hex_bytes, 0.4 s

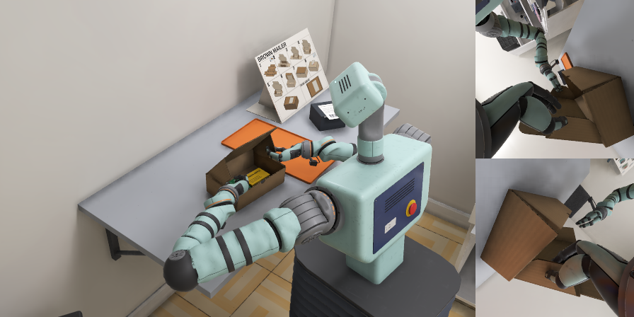R 116 981 1411, -78 8 62, -62 -2 -78, 0, tips 13 34 103, 18 44 104, 3 44 103. L -12 967 1208, -32 35 88, -91 14 -39, 16, tips 14 -25 104, 18 -53 105, 4 -53 104. Base. Camera 1098, 0 59 81, 100 0 0

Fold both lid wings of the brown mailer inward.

7FF8057FF800800800FFF8008008008008008008008008005DC9EF7D36959466CA3D07F091F8028016C280D7FA6D480D800800800
